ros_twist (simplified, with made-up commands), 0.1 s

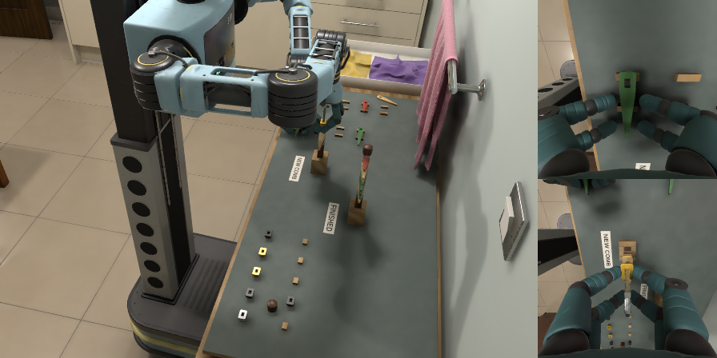R 363 55 178, 0 0 -100, 100 6 0, 10, tips 19 -13 131, 19 13 131, -19 6 128, -19 -6 128. L 264 230 7, 0 0 -100, 100 6 0, 25, tips 19 20 109, 19 -21 109, -19 -21 109, -19 21 109. Base. Camera 527 -1064 976, -20 73 -66, 96 27 2

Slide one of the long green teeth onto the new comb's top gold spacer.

right_twist: {linear: {x: -0.001, y: 0.001, z: -0.019}, angular: {x: 0.00, y: 0.00, z: 0.00}}
right_gripper: {position: 0.000}
right_thumb: {thumb_x: 0.000, thumb_y: 0.000, thumb_z: 0.000}
right_index: {index_x: 0.000, index_y: 0.000, index_z: 0.000}
right_middle: {middle_x: 0.000, middle_y: 0.000, middle_z: 0.000}
right_ring: {ring_x: 0.000, ring_y: 0.000, ring_z: 0.000}
left_twist: {linear: {x: 0.000, y: 0.000, z: 0.000}, angular: {x: 0.00, y: 0.00, z: 0.00}}
left_gripper: {position: 0.015}
left_thumb: {thumb_x: 0.000, thumb_y: 0.000, thumb_z: 0.000}
left_index: {index_x: 0.000, index_y: 0.000, index_z: 0.000}
left_middle: {middle_x: 0.000, middle_y: 0.000, middle_z: 0.000}
left_ring: {ring_x: 0.000, ring_y: 0.000, ring_z: 0.000}
cmd_vel: {linear: {x: 0.000, y: 0.000}, angular: {z: 0.00}}
